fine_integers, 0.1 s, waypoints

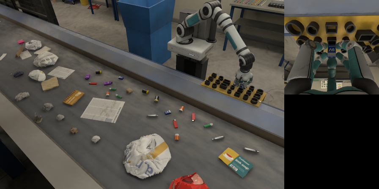R 216 578 224, -30 0 -95, -78 -58 24, 33, tips 0 -31 147, 29 -9 147, 13 17 148, 13 -17 93, -19 -7 149. Base. Camera 1488 843 1189, -53 -53 -66, -65 76 -8
21584,57821,22387,26454,-13600,-4064,3286,0,-3097,14682,2905,-919,14675,1297,1692,14826,1275,-1667,9323,-1939,-651,14851,0,0,0

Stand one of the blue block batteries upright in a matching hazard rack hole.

21554,57788,21438,26462,-13616,-4083,3182,0,-3155,14658,2910,-907,14681,1078,1636,14750,1257,-1693,9367,-1833,-580,14734,-5,66,0
